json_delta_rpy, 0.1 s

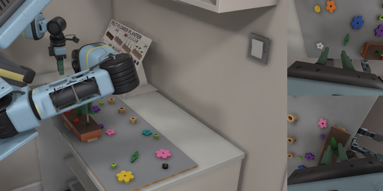R 433 -86 116, 0 0 -100, -90 -44 0, 20. L 530 286 132, 0 0 -100, -34 -94 0, 40. Base. Camera -214 -1161 784, 59 68 -44, 76 -65 1

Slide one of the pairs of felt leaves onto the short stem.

{"right": {"position": {"x": -0.6, "y": -0.8, "z": -3.0}, "grip": 0.14}}
